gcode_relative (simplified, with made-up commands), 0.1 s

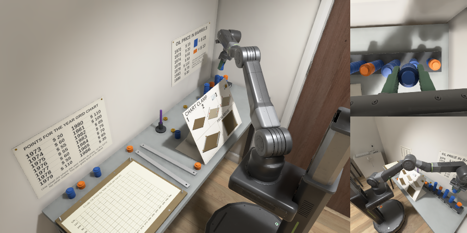R 609 -562 186, 25 2 -97, 5 -100 -1, 33. Base. Camera -81 882 1011, 46 -63 -62, -80 -60 1

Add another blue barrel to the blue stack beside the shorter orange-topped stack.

G91 G1 X-0.8 Y-3.2 Z-3.8 A0.0 B-0.1 C-0.5 S23.1
